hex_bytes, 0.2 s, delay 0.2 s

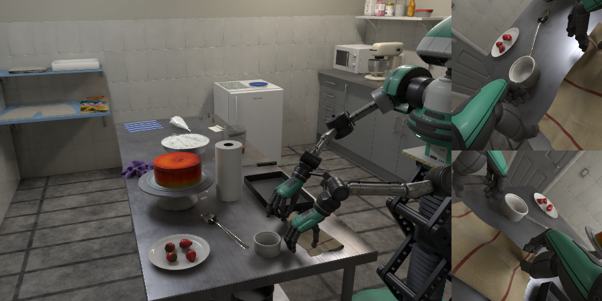R 211 711 1274, -8 100 -5, -83 -9 -54, 8, tips 16 44 123, 22 67 128, 4 67 125, -12 107 122, -28 103 103. L 238 713 1085, 7 100 0, 100 -7 -2, 50, tips 15 -14 124, 21 -79 125, 4 -79 125, -12 -80 122, -28 -82 109. Base. Camera 1594, 0 34 94, 100 1 0

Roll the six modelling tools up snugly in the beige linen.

800800800800800800FFF8038197F87FC7CA7EE800800800800800800800800800800800800800800800792800800800800800800800800800800800800800800800800800800
